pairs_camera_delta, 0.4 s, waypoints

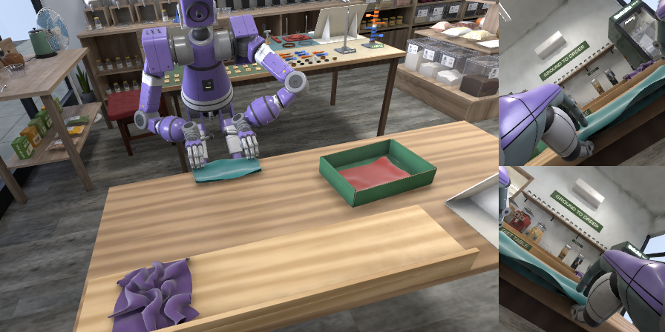R -185 3 1166, 22 94 -26, 8 -28 -96, 22, tips 15 30 123, 21 66 125, 4 66 125, -13 64 122. L -1 -32 1192, 21 94 -25, -9 27 96, 24, tips 15 -27 124, 21 -65 125, 4 -67 125, -13 -64 122. Base. Camera 658, -7 -82 -57

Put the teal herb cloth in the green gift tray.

R: position x=-1 y=-4 z=-3 rotation rx=-0.1 ry=+0.0 rz=+0.0 grip=-9 thumb thumb_x=+0 thumb_y=+3 thumb_z=+1 index index_x=+0 index_y=-7 index_z=+1 middle middle_x=+0 middle_y=-8 middle_z=+1 ring ring_x=+1 ring_y=-9 ring_z=+0 | L: position x=-1 y=-4 z=-2 grip=-16 thumb thumb_x=+0 thumb_y=-6 thumb_z=+0 index index_x=+0 index_y=+8 index_z=+0 middle middle_x=+0 middle_y=+9 middle_z=+0 ring ring_x=+1 ring_y=+9 ring_z=+0
